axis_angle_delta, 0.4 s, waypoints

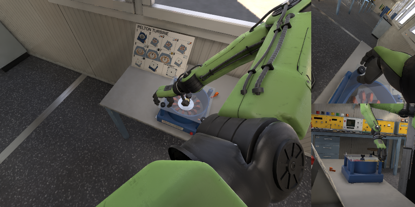R 373 -295 174, 0 0 -100, 85 52 0, 40, tips 15 19 124, 24 74 125, 6 74 125, -10 40 66. Base. Head -37 57. Camera 105 -42 748, 43 -33 -84, -61 -80 0

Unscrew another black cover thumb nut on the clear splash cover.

position: 0.1 0.0 0.2; rotation: -0.02 0.20 -0.98 26.5; gripper: 4.0; thumb: 0.0 -0.1 0.0; index: 0.0 0.0 0.0; middle: 0.0 0.1 0.0; ring: 0.0 0.0 0.0
base: 0.0 0.0 0.0
